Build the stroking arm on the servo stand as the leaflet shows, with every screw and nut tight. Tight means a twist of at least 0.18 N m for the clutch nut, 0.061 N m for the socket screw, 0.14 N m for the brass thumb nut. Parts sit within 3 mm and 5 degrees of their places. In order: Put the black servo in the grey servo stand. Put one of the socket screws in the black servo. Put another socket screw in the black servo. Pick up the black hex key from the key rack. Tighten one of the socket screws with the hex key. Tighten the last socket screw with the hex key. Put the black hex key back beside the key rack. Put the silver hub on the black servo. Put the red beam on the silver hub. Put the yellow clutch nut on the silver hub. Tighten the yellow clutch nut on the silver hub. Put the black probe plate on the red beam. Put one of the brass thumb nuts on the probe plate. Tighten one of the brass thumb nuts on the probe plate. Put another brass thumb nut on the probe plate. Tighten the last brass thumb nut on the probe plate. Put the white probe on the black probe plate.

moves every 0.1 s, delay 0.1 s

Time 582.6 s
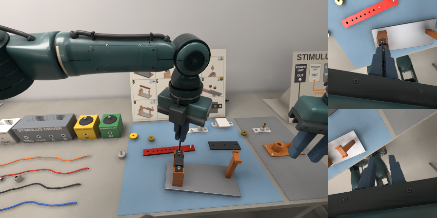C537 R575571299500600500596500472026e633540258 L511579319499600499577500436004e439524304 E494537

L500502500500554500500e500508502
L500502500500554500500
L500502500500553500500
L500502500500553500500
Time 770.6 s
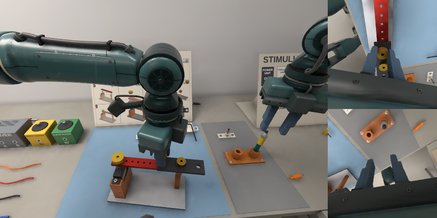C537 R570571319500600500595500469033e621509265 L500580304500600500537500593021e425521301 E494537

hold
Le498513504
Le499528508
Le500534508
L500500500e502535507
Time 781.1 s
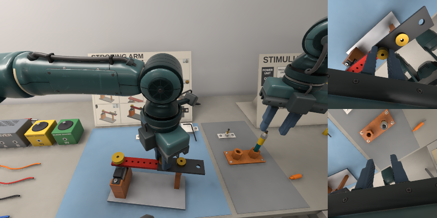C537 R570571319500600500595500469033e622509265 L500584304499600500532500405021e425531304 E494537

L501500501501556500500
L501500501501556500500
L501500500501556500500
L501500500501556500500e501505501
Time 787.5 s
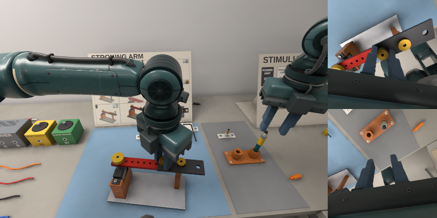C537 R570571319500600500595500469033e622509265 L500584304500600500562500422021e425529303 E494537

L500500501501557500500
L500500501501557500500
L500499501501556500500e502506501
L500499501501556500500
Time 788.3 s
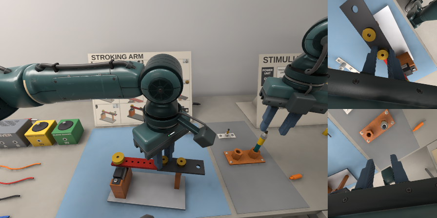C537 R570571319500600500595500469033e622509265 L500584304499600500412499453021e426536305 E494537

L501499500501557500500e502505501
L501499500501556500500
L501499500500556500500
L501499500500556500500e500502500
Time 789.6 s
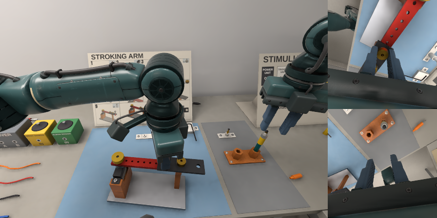C537 R570571319500600500595500469033e622509264 L500583304499600500479500598021e427541305 E494537

hold
L500498499
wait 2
L500498500500477500510
L500498500500454500507e501494500
L500499500500444500500
L500501500500444500500e498492499
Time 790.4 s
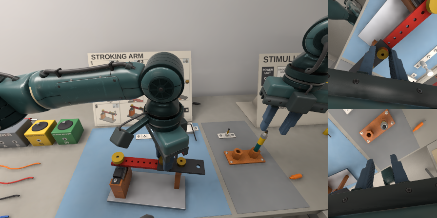C537 R570572319500600500595500469033e622509265 L500584304499600501441499581028e427540305 E494537

L499501501499444500500
L500499501500444500500
L500499500500444499500
L499501500500444499500
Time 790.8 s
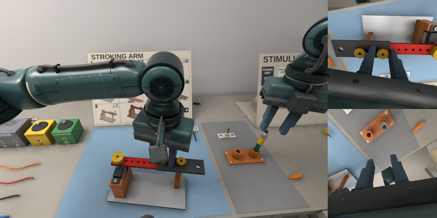C537 R570571319500600500595500469033e622509265 L500583304499600501401499511028e426537305 E494537

L499501500499443500500e499493499
L500500500499444500500
L500500500500444500500
L499500500500444500500e499493499
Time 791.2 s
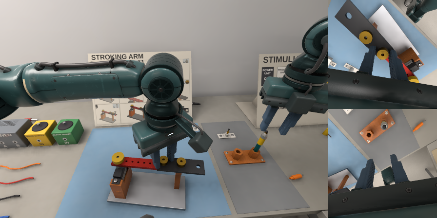C537 R570571319500600500595500469033e622509265 L500583305500600500424500435028e426535305 E494537

L499500499500444500500
L499500499500444500500e499490498
L500500499500444499500
L500499500500444499500
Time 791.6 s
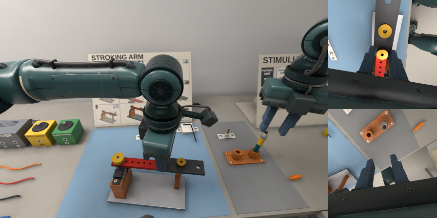C537 R570571319500600500595500469033e622509265 L500584304499600501496501400028e425531304 E494537

L500499500499444500500
L500500500499443500500e501490498
L501501499500443499500
L500500499500444500500
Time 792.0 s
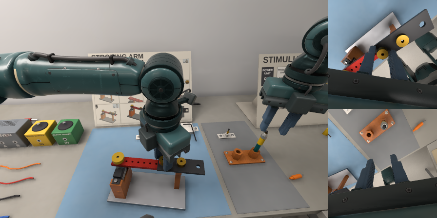C537 R570571319500600500595500469033e622509265 L500583304499600500571501430028e426527303 E494537

L500500500499444500500e500488497
L500500500500444500500
L501500500500444499500
L501500500500444499500
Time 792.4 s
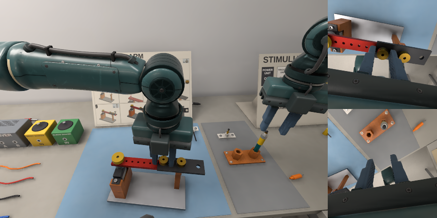C537 R570571319500600500595500469033e622509265 L500583304499600501600501505028e426523302 E494537

L501500500500444500500
L500500500500444500500e503487496
L501500500500444499500
L500500500500448499500
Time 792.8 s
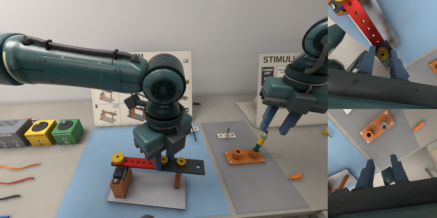C537 R570571319500600500595500469033e622509265 L500583304499600501564500577028e427518300 E494537

L500500500500467500500
L500500500500487500500
hold
hold
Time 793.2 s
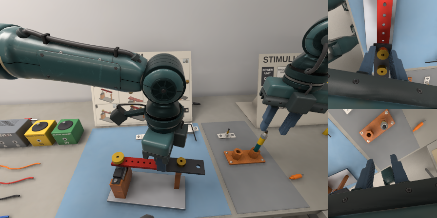C537 R570571319500600500595500469033e622509265 L500583304499600501529500596028e427516300 E494537

hold
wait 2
L500501500
hold
hold
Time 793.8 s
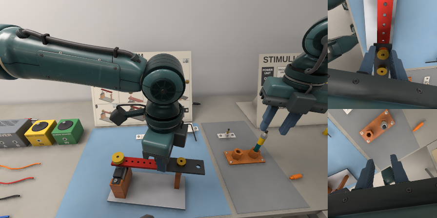C537 R570571319500600500595500469033e622509265 L500584304500600501529500596028e427516300 E494537

hold
L500500500500523500472
L500500500500546501500e499508503
L499500500500555501500
L499500500500556500500
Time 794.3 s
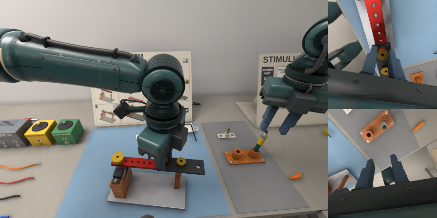C537 R570571319500600500595500469033e622509265 L500584304499600501566500575021e427519301 E494537

L499500500500556500500
L499500500500556501500e499509503
L499500500500557501500
L500500500500557501500
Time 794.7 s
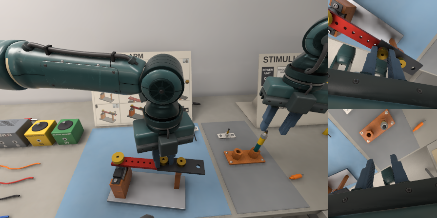C537 R570571319500600500595500469033e622509265 L500584304500600500600500503021e426525302 E494537

L500500501500556500500e500508502
L500500501500556500500
L500500501501556500500
L500500501501557500500
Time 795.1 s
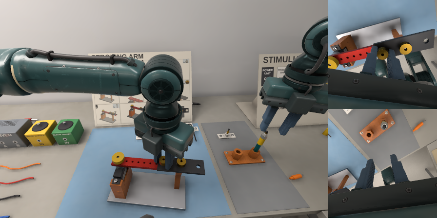C537 R570571319500600500595500469033e622509265 L500584304500600500577500436021e425528303 E494537

L500500501501557501500
L501500501501556501500e501507502
L501500501501556500500
L501500501500556500500
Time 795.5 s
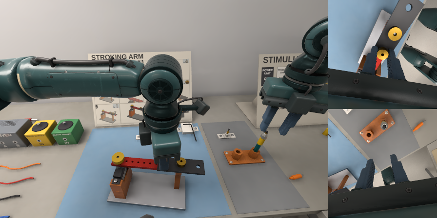C537 R570571319500600500595500469033e622509265 L500584304499600500494500400021e426533304 E494537

L501500501501556500500e502506501
L501500500501556500500
L501500500501557500500
L502500500500557500500e501505501
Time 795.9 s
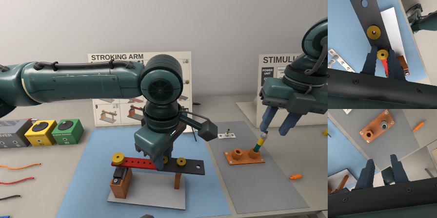C537 R570571319500600500595500469033e622509265 L500584304499600500423500436021e426536305 E494537

L502500500500557500500
L502500500501556500500
L501500499501556500500
L501499499500556500500e501502500
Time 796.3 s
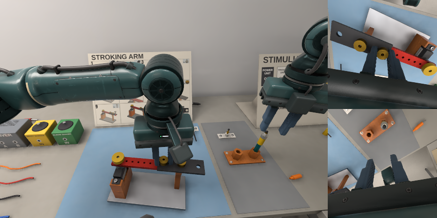C537 R570571319500600500595500469033e622509265 L500584305499600500401499514021e426538305 E494537

L501499499500557500500
L501499499500557500500
L501499499500556500500
L501499499501552500500
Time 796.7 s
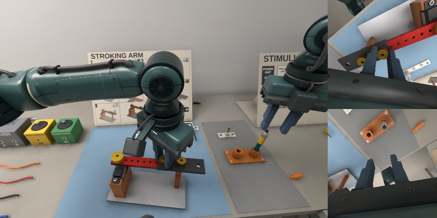C537 R570570319500600500595500469033e622509264 L500583304500600500443500582021e427540305 E494537

L500499499501534500500e500499500
hold
hold
hold
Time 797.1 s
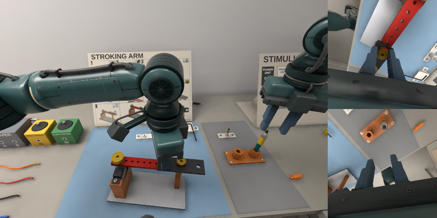C537 R570571319500600500595500469033e622509265 L500584304500600500480500598021e427540305 E494537

L500499500500477500510
L500499500500454500507
L500500500500444500500
L500501501500444500500
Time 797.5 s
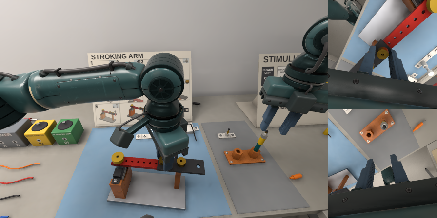C537 R570571319500600500595500469033e622509265 L500583304500600500450499587028e427540305 E494537

L499500501500444500500e498492499
L499500500500444500500
L500500500499444500500
L500500500499443499500
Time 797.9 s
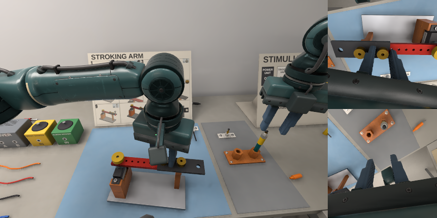C537 R570571319500600500595500469033e622509265 L500584304499600501401499512028e426537305 E494537

L499500500500443499500e499494499
L499500500500444500500
L499500500500444500500
L500500500500444500500e499493499
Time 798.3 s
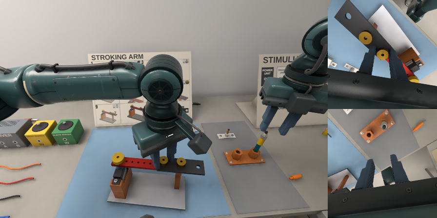C537 R570571319500600500595500469033e622509265 L500584304499600501424500435028e426535305 E494537

L500500500500444500500
L500500499499444500500e499490498
L500500499499444499500
L500500500500443499500
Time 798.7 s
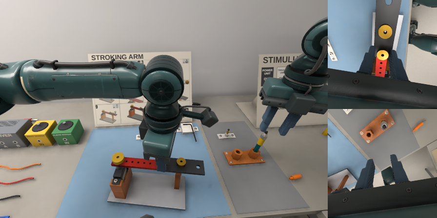C537 R570571319500600500595500469033e622509265 L500584304499600500486500401028e426532304 E494537

L499500500500443500500
L500500499500444500500e500489498
L500500499500444500500
L500500500500444499500
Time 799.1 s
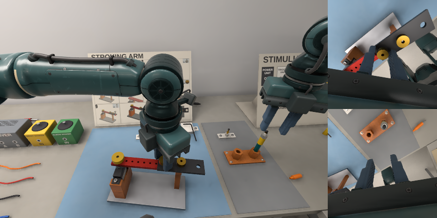C537 R570571319500600500595500469033e622509265 L500584304499600501571501430028e426527303 E494537

L501500500499444499500
L500500500499444500500e500488497
L501500500500444500500
L501500500500443500500
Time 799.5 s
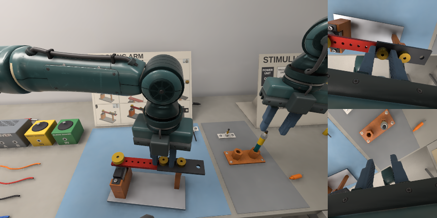C537 R570571319500600500595500469033e622509265 L500584304499600500600501494028e426525302 E494537

L501500499500444499500
L500500500500444499500
L500500500500444500500e502486496
L500500501500447500500
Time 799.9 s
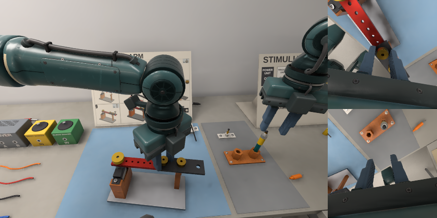C537 R570571319500600500595500469033e622509265 L500584304500600500564500576028e427519301 E494537

L501500500500466500500
L500500500
hold
hold
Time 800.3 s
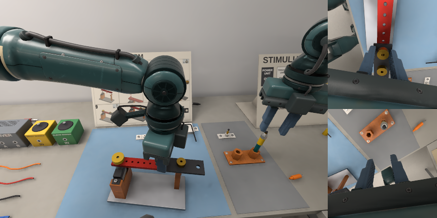C537 R570571319500600500595500469033e622509265 L500584304499600500529500596028e427517300 E494537

L500500500500523500472
L500500499500545500500
L499500499500555500500e497511503
L499500500500556500500
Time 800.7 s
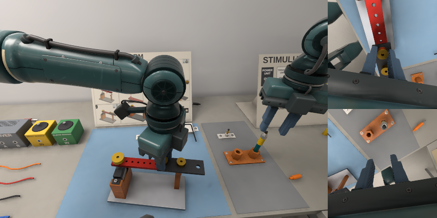C537 R570571319500600500595500469033e622509265 L500584304499600500566500575021e427520301 E494537

L499500500500555500500
L499500500500555500500
L499500500500556500500e499508502
L500500501500556500500
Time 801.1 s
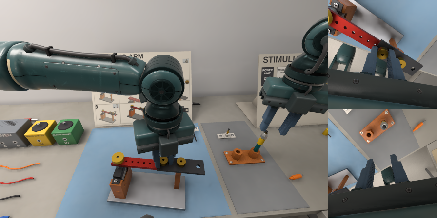C537 R570571319500600500595500469033e622509265 L500584304500600500600500504020e426525303 E494537

L500500501501555500500
L500500501501555500500
L500500501500556500500
L500500501500556501500e501507502
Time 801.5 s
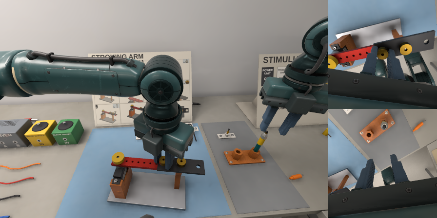C537 R570571319500600500595500469033e622509265 L500584304500600500571500430020e425530304 E494537

L500500501501555501500
L501500501501555500500
L501500501501556500500
L501500501501556500500e502506501
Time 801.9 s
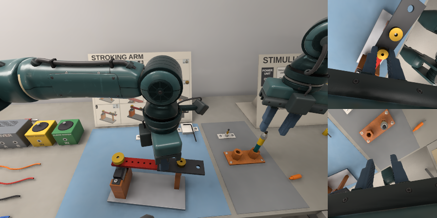C537 R570571319500600500595500469033e622509265 L500584304499600500508500400020e426532304 E494537

L501500501501556500500
L501500500501556500500
L502500500501557500500e501504501
L501500500500553500500
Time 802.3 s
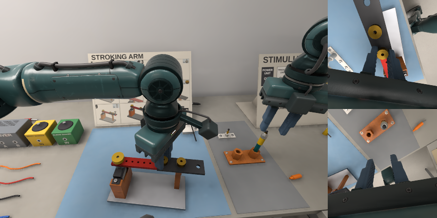C537 R570571319500600500595500469033e622509265 L500584304499600500426500432021e426535305 E494537

L501500501500534500500
L501500501500513500500
hold
hold
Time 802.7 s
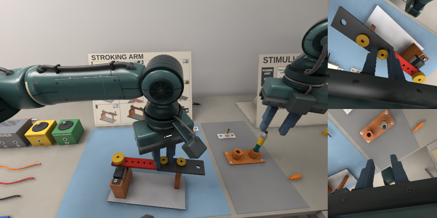C537 R570571319500600500595500469033e622509265 L500584305499600500406499467021e426537305 E494537

L501500500500512500500
L501500500500524500500
L501500500501529500500
L501500500501528499500
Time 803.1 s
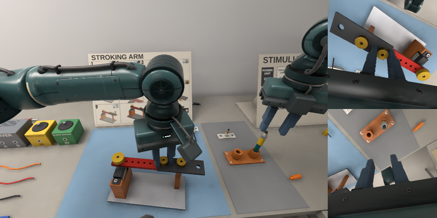C537 R570571319500600500595500469033e622509265 L500584305499600500401499487021e427538305 E494537

L501500500500518499500
L501500500
L501500500500501500500
hold
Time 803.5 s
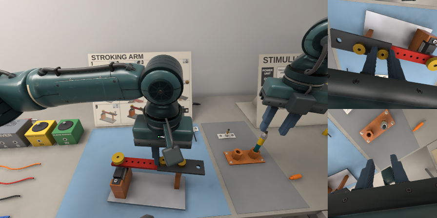C537 R570571319500600500595500469033e622509265 L500584305499600500400499509021e426538305 E494537

L501500500500500500512
hold
hold
hold
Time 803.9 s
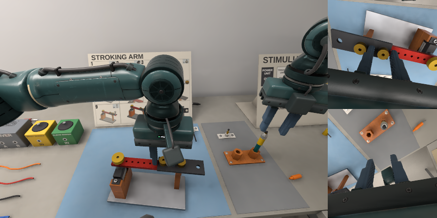C537 R570571319500600500595500469033e622509265 L500584305500600500400500509033e427538305 E494537

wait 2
L500487510
L500475523500499500500
L500477537
L501488548500498500500e507491500
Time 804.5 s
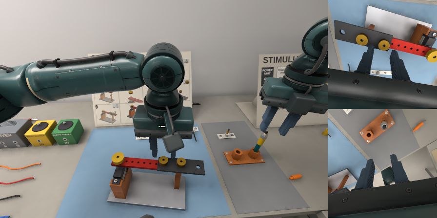C537 R570571319500600500595500469033e622509265 L500578311500600500400500508033e428535305 E494537

L501496554
L501501554500498500500
L501508554
L501514553501498500500
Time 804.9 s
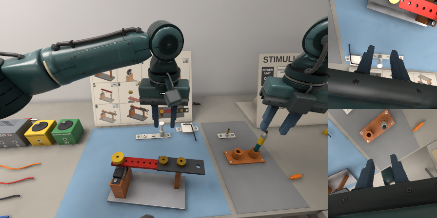C537 R570571319500600500595500469033e622509265 L501576333500600499400500505033e434534306 E494537

L501522549
L501530542501498499500
L500536528
L500536514501499500500e506515501
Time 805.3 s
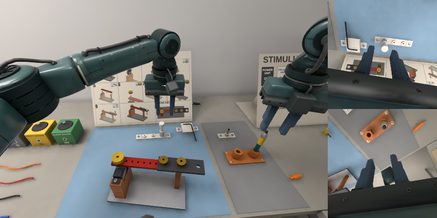C537 R570571319500600500595500469033e622509265 L501586352500600499400501503033e443541307 E494537

L500523505
L501508501
hold
hold
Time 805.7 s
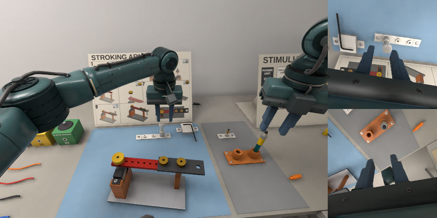C537 R570571319500600500595500469033e622509265 L501594354500600500400500502033e443543307 E494537

L495506500
L491511500
L492515500
L496514500
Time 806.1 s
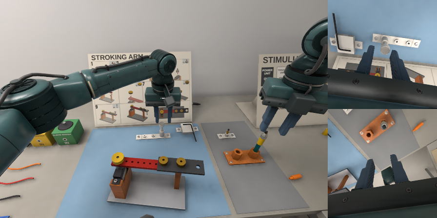C537 R570571319500600500595500469033e622509265 L499597354500600500400500502033e441545307 E494537

L499509500
hold
L500501500
hold
